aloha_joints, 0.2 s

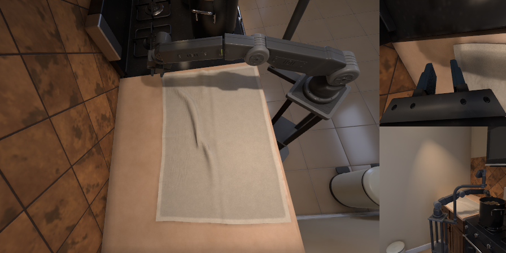R joints 53 67 28 -2 61 83, 376 -593 65, 21 -34 -92, -65 65 -39, 30. Camera 629 -67 704, -21 -33 -92, -66 74 -12
[0.928, 1.176, 0.488, -0.038, 1.070, 1.453, 0.32]

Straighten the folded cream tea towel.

[0.898, 1.049, 0.709, -0.054, 0.982, 1.492, 0.49]
